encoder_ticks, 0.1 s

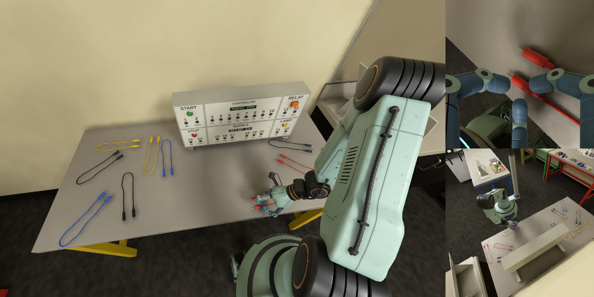R joints 33 49 141 80 38 -21, 244 3 29, 7 63 -77, -7 -77 -64, 24, tips 0 -20 133, 17 10 133, -17 10 133. Torso joints 320. Base. Head -9 54. Camera 40 199 762, 58 -9 -81, -15 -99 0
2420,2601,3649,2956,2476,1805,24,0,-20,133,17,10,133,-17,10,133,320,0,0,2048,1949,2666

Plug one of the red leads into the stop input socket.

2426,2640,3673,3097,2490,1703,24,0,-20,133,17,10,133,-17,10,133,320,0,0,2048,1951,2666
